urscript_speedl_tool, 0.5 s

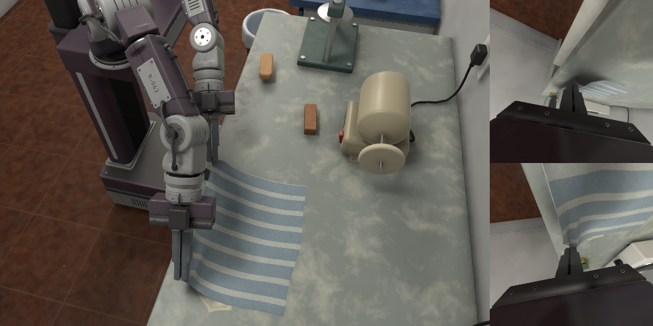R -119 716 274, -6 75 -66, 100 -1 -9, 2. L -76 716 542, 4 59 -81, 100 0 5, 2. Camera 772, 0 81 59, 100 0 0

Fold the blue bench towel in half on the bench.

speedl(in_tool([0.000, 0.000, 0.000, 0.00, -0.01, 0.00]), a=5) # right
rq_move(255) # right
speedl(in_tool([0.001, 0.001, 0.000, 0.00, 0.00, 0.00]), a=5) # left
rq_move(255) # left
